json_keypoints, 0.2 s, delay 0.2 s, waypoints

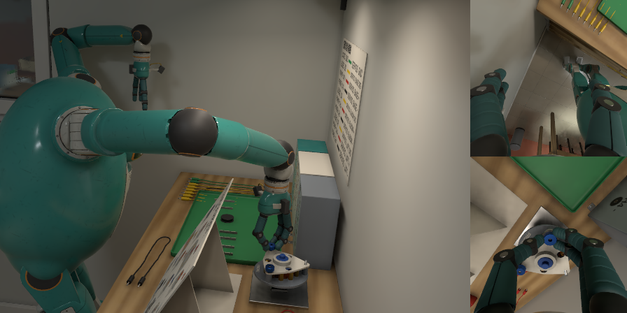R 449 -378 102, 1 0 -100, 96 27 1, 12, tips 0 -15 145, 12 14 146, -12 14 146. L 253 376 298, 0 0 -100, 0 -100 0, 126, tips 0 75 145, 12 -74 147, -12 -74 147. Base. Camera -51 -1385 691, 34 89 -31, 94 -34 7
{"right": {"points": [447.9, -377.9, 222.0, 433.5, -382.5, 101.9, 464.0, -373.8, 102.1], "thumb": [0.0, -14.5, 144.9], "index": [11.5, 14.2, 146.0], "middle": [-11.5, 14.4, 146.3]}, "left": {"points": [252.5, 375.2, 418.0, 252.7, 302.5, 297.9, 252.8, 448.6, 298.2], "thumb": [0.0, 75.1, 145.4], "index": [11.5, -74.0, 146.6], "middle": [-11.5, -74.0, 146.6]}, "base": [0.0, 0.0, 0.000]}

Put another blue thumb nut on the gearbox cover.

{"right": {"points": [447.8, -375.9, 222.1, 438.8, -374.0, 102.0, 458.2, -379.2, 102.1], "thumb": [0.0, -4.7, 141.1], "index": [11.5, 6.9, 143.4], "middle": [-11.5, 6.2, 143.5]}, "left": {"points": [252.9, 375.8, 418.6, 252.6, 302.6, 298.7, 252.6, 448.7, 298.5]}, "base": [0.0, -0.3, 0.000]}
